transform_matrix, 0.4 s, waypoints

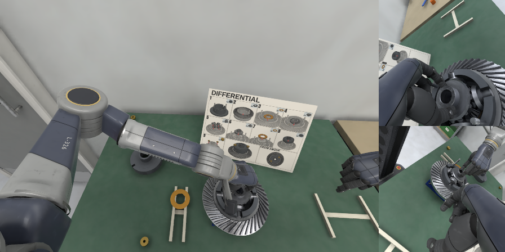R 340 -451 216, 0 0 -100, -18 98 0, 35, tips 15 12 124, 15 81 126, 7 44 74, -10 40 66, -21 40 59. L 351 -150 140, 4 -3 -100, -24 97 -4, 21, tips 18 -22 124, 20 -70 126, 7 -45 63, -10 -43 56, -22 -42 51. Base. Camera 113 2 707, 67 4 -74, 5 -100 0
right matrix: -0.984 -0.176 -0.001 0.340 -0.176 0.984 0.004 -0.451 0.000 0.004 -1.000 0.216; gripper: 0.035; thumb: 0.015 0.012 0.124; index: 0.015 0.081 0.126; middle: 0.007 0.044 0.074; ring: -0.010 0.040 0.066; little: -0.021 0.040 0.059
left matrix: -0.970 -0.240 0.036 0.351 -0.241 0.970 -0.030 -0.150 -0.028 -0.038 -0.999 0.140; gripper: 0.021; thumb: 0.018 -0.022 0.124; index: 0.020 -0.070 0.126; middle: 0.007 -0.045 0.063; ring: -0.010 -0.043 0.056; little: -0.022 -0.042 0.051
base: 0.000 0.000 0.000

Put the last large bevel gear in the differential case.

right thumb: 0.015 0.011 0.124; little: -0.022 0.040 0.058
left matrix: -0.965 -0.259 0.035 0.351 -0.260 0.965 -0.026 -0.150 -0.028 -0.034 -0.999 0.142; gripper: 0.005; thumb: 0.023 -0.053 0.113; index: 0.020 -0.039 0.114; ring: -0.010 -0.043 0.055; little: -0.022 -0.041 0.051
